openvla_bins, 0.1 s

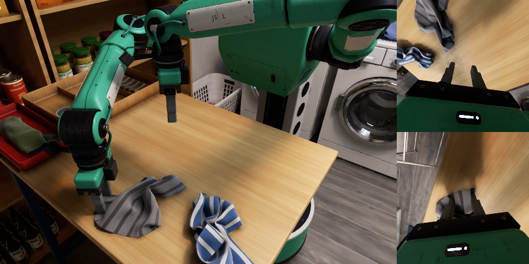R -225 161 700, 1 81 58, 2 -58 81, 40. L -66 -48 721, 1 86 51, -11 -51 86, 40. Base. Camera 551, -1 -81 -58

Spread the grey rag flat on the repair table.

128 129 129 128 128 128 93 128 128 128 128 128 128 94 128 128 128
